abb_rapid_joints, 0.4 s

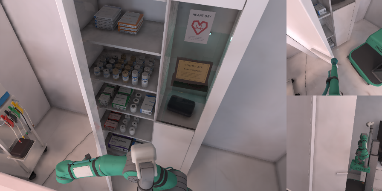R joints -97 19 19 87 -56 88 -72, 151 491 805, 51 -19 -84, -39 -92 -2, 40. Torso joints 381. Camera -278 130 1995, 66 17 -73, 27 -96 3
MoveAbsJ [-96.6,18.8,19.4,87.0,-55.9,87.7,-72.3], vmax, fine, tool0;
g_MoveTo 40.0;
Set_torso [380.8];

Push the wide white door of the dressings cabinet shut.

MoveAbsJ [-95.8,20.8,18.3,83.2,-64.1,84.5,-70.5], vmax, fine, tool0;
